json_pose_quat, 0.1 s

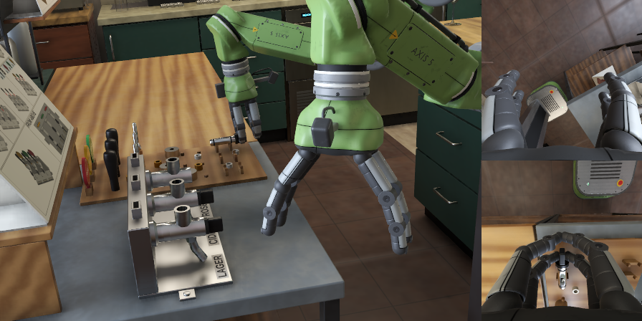R 399 -342 37, -11 0 -99, 0 100 0, 0, tips 18 -4 145, 18 5 145, -18 10 146, -18 -9 146. L 422 359 169, 11 16 -98, 84 -54 0, 126, tips 18 74 147, 18 -74 147, -18 -74 147, -18 74 147. Base. Camera 607 924 501, -13 -92 -38, -98 17 -7
{"right": {"position": [0.399, -0.342, 0.037], "rotation": [0.055, 0.001, -0.998, 0.000], "gripper": 0.000, "thumb": [0.018, -0.004, 0.145], "index": [0.018, 0.005, 0.145], "middle": [-0.018, 0.010, 0.146], "ring": [-0.018, -0.009, 0.146]}, "left": {"position": [0.422, 0.359, 0.169], "rotation": [0.046, -0.874, -0.476, -0.087], "gripper": 0.126, "thumb": [0.018, 0.074, 0.147], "index": [0.018, -0.074, 0.147], "middle": [-0.018, -0.074, 0.147], "ring": [-0.018, 0.074, 0.147]}, "base": [0.000, 0.000, 0.000]}

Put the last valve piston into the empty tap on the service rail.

{"right": {"position": [0.400, -0.334, 0.060], "thumb": [0.018, 0.021, 0.128], "index": [0.018, -0.031, 0.117], "middle": [-0.018, -0.031, 0.117], "ring": [-0.018, 0.032, 0.116]}}
